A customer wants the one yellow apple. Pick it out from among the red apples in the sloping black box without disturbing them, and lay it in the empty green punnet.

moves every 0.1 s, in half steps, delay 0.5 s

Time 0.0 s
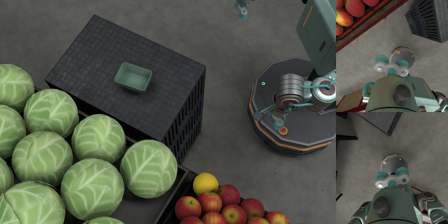C567 R548789472500600500475500597040e608741526 L564775360500600501474499597040e635746394

hold
L489506497499500501500
L471516488497500503500
L447526480493500504500
L428534473488500505500
L421542471485500508500
L420546470482500510500
L421548469482500510500
L423548467481500512500
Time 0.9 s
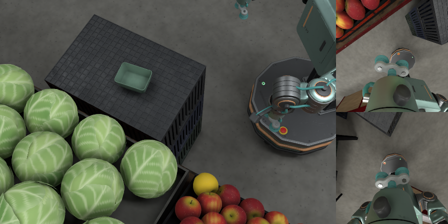C567 R548789472500600500475500597040e608741526 L560777358499600499474500597040e633746393

L423550467481500512500
L424552469482500513500
L428558468482500513500
L437564465482500510500
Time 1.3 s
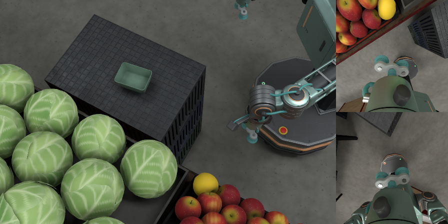C567 R548789472500600500475500597040e608741526 L543786352494599489474509596040e619753394

L447566467484500509500
L455566470487500509500
L467558475490500506500
L480544480
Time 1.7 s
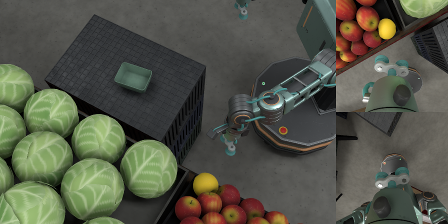C567 R548789472500600500475500597040e608741526 L527797345486596477473519594040e606762395

L491526487
hold
hold
hold
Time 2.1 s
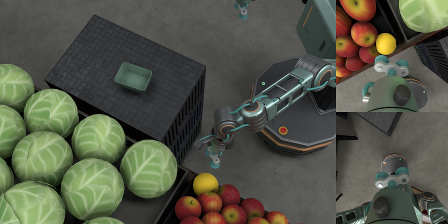C567 R548789472500600500475500597040e608741526 L516811339481592467471527592040e596771396

L500500500500500500460
L497508497
L496518493
L496526490
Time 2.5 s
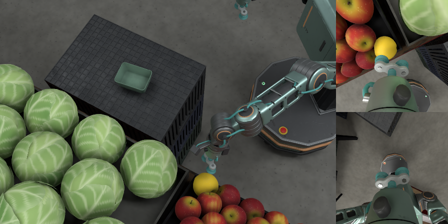C567 R548789472500600500475500597040e608741526 L514816336480592466471528592040e594774395

L495530488
L494530487
L494528487
L496522490
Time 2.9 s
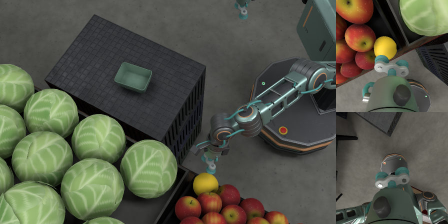C567 R548789472500600500475500597040e608741526 L514817336480592466471528592000e593775395

L499518493
L499512496
L497508497
L499504499
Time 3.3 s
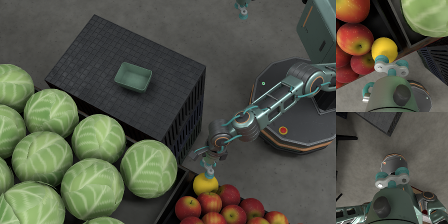C567 R548789472500600500475500597040e608741526 L513823333480592466471528592000e592778394

hold
hold
hold
hold
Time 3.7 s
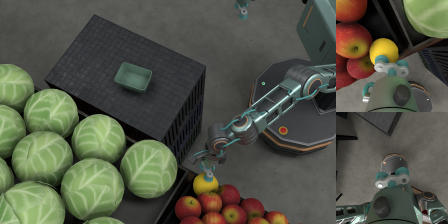C567 R548789472500600500475500597040e608741526 L512827332480592466471528592000e591780393

hold
L505482509
L512466519
L519446531
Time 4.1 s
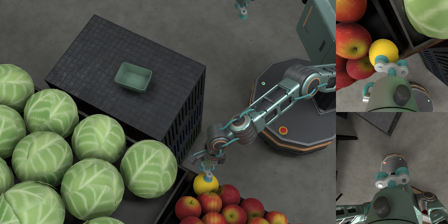C567 R548789472500600500475500597040e608741526 L512827332481591464471530591000e590781393

L524432542505504503500
L524424554508504509500
L519424563511506512500
L507430577511506512500e533454535
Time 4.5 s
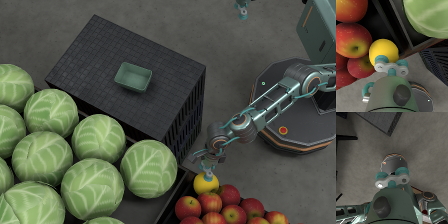C567 R548789472500600500475500597040e608741526 L513825333481591464471530591000e590780394

L493444589512508513500e526466536
L478468595513508515500e521474535
L466488597515510516500
L456502595514510519500
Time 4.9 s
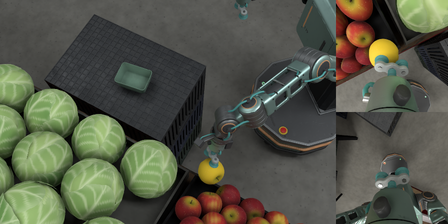C567 R548789472500600500475500597040e608741526 L517811342477591465471528592000e595769402

L449508591514510519500
L448512589514510519500
L447514590516510521500
L448514592516512521500
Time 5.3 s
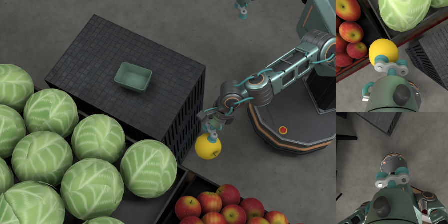C567 R548789472500600500475500597040e608741526 L515801361467590471472520594000e601761413

L449512593516512521500
L449514593514512522500
L448516592514512522500e500502508
L449516591516512521500e502498496
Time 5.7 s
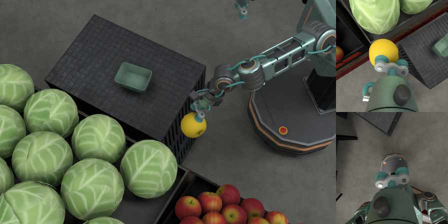C567 R548789472500600500475500597040e608741526 L504804380453586480476510596000e601761421

L449514591516512524500e496502496
L451514589514512522500e490508495
L451514592513512521500e483516493
L445516592513512521500e475526493
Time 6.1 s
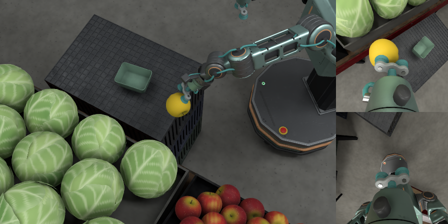C567 R548789472500600500475500597040e608741526 L493807400440580489481499598000e599763428

L442524589513510521500e466538498
L440532583514510519500e460548498
L440540577513510518500e455560500
L440552562510510518500
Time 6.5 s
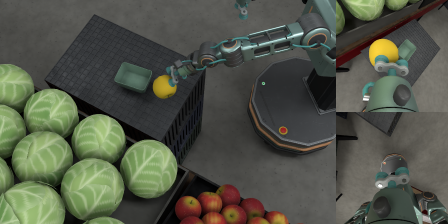C567 R548789472500600500475500597040e608741526 L482810419429571499488489599000e598764429

L439562549509510516500
L441564533508510512500
L449560521508508509500
L461550511
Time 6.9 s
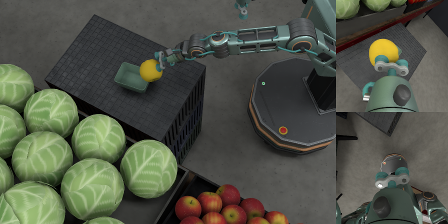C567 R548789472500600500475500597040e608741526 L470816438421561508495480598000e591772431

L471536504
L483518499
hold
L500498500503506503500
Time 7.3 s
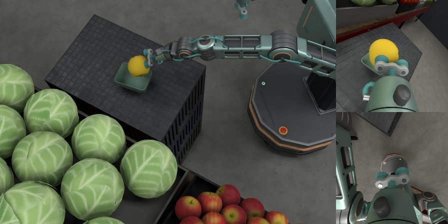C567 R548789472500600500475500597040e609741526 L458829448417554513500476597000e581790432

hold
L500498500504506504500
hold
L500498500504506502500
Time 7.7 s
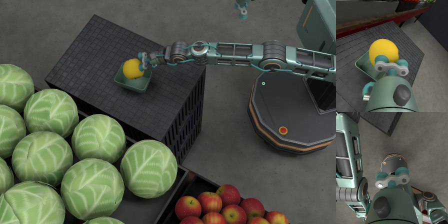C567 R548789472500600500475500597040e609741526 L453836449416553514500475597000e576805432

hold
L500498500
L500502500
L499514499503506503500
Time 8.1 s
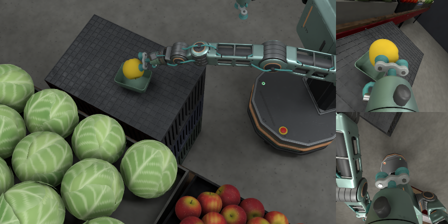C567 R548789472500600500475500597040e608741526 L453836449416551515502475597000e576805432

L499530496
L500544494
L502550496
L500548497
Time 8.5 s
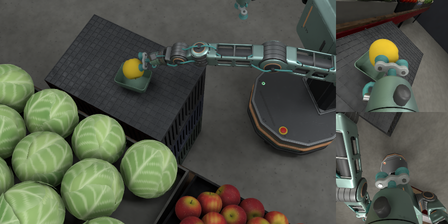C567 R548789472500600500475500597040e608741526 L453836449416552516502474597000e576804431

L499542499
L500534500
L500524500
L501516499
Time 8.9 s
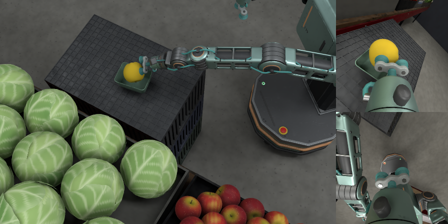C567 R548789472500600500475500597040e608741526 L453843448416551516503474597000e575806431

L500508500
L500504500
hold
hold
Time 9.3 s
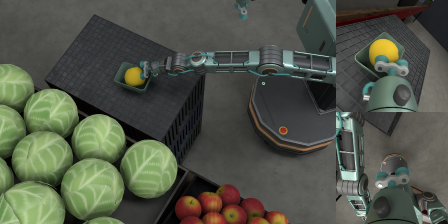C567 R548789472500600500475500597040e608741526 L452852447416551516503474597000e574810431

L500504500500500497530
hold
hold
hold
hold
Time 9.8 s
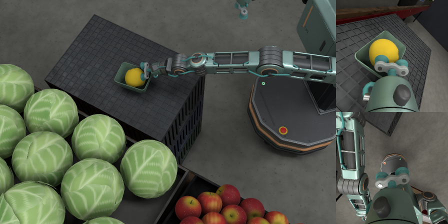C567 R548789472500600500475500597040e608741526 L453853447415551516503474597000e574811431

hold
L503496500
L510490499
L520478495
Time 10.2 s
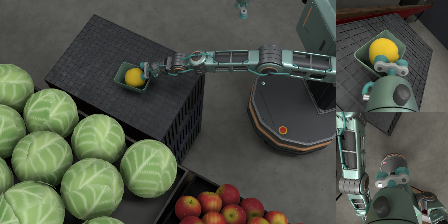C567 R548789472500600500475500597040e608741526 L453854447416552514501475597040e574812431

L530466495
L534450493e522420483
L534436493e526420475
L529428496
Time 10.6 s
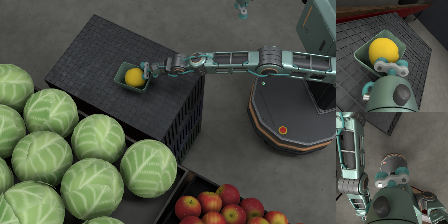C567 R548789472500600500475500597040e608741526 L453854447416552516502474597040e574811431

L520428498
L513436499
L508448500
L506468500
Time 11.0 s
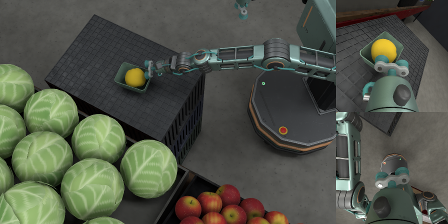C567 R548789472500600500475500597040e608741526 L458847446416551516503474597040e578797429

L503486500
hold
hold
hold
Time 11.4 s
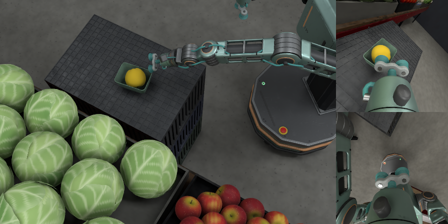C567 R548789472500600500475500597040e608741526 L463832446416551516503474597040e583785427

hold
hold
hold
hold
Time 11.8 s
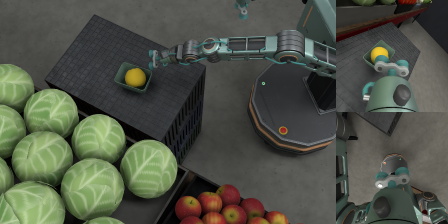C567 R548789472500600500475500597040e608741526 L464828446416552516503474597040e584782427

hold
hold
hold
hold
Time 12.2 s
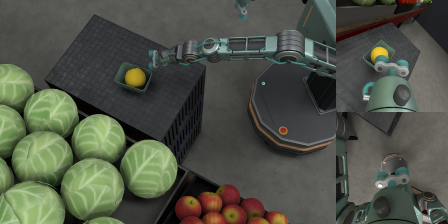C567 R548789472500600500475500597040e608741526 L464828446416552516503474597040e584782427

hold
hold
hold
hold
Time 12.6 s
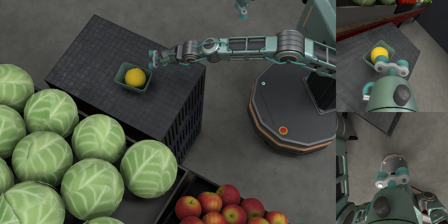C567 R548789472500600500475500597040e608741526 L464828446416552516503474597040e584782427

done
